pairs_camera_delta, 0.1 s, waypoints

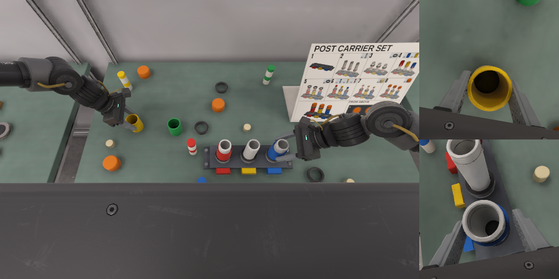R 242 33 664, -62 28 73, 8 -91 41, 65. L -304 -73 763, 35 36 87, 10 90 -41, 51. Base. Camera 712, 0 -41 -91

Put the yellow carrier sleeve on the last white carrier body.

R: position x=+0 y=-17 z=-36 rotation rx=+0.1 ry=+0.3 rz=+0.4 | L: position x=+10 y=-12 z=-27 rotation rx=-0.1 ry=-0.6 rz=+0.2 grip=-10 | base forward=+0 left=+0 turn_left=+0.0
